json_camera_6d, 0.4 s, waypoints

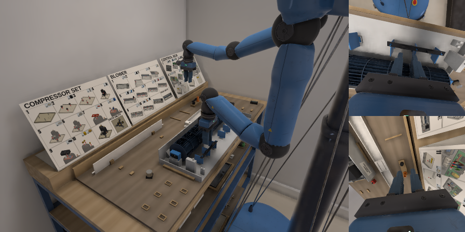R 93 -242 1460, 3 89 46, -77 -27 57, 22. L 156 114 1023, 3 89 46, -57 39 -72, 24. Base. Camera 666, -2 -89 -46
{"right": {"position": [0.093, -0.242, 1.460], "rotation": [-0.632, 0.369, -0.681, -0.774, -0.272, 0.572], "gripper": 0.022}, "left": {"position": [0.156, 0.114, 1.023], "rotation": [0.825, 0.241, -0.512, -0.565, 0.395, -0.725], "gripper": 0.024}, "base": [0.000, 0.000, 0.000]}

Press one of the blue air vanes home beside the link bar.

{"right": {"position": [0.093, -0.242, 1.460], "rotation": [-0.632, 0.369, -0.681, -0.774, -0.272, 0.572], "gripper": 0.022}, "left": {"position": [0.143, 0.139, 1.017], "rotation": [0.825, 0.242, -0.512, -0.565, 0.391, -0.726], "gripper": 0.024}, "base": [0.000, 0.000, 0.000]}
